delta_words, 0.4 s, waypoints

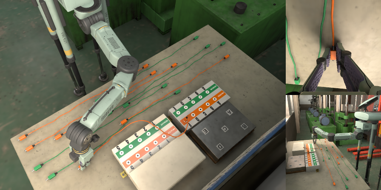R -247 987 251, -14 98 -16, 75 0 -67, 13. Base. Camera 1009, 1 86 52, 100 -1 0

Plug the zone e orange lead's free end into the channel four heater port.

R right 39 up 87 away 16 tipaway 2 cw 20 tipright 11 close 13
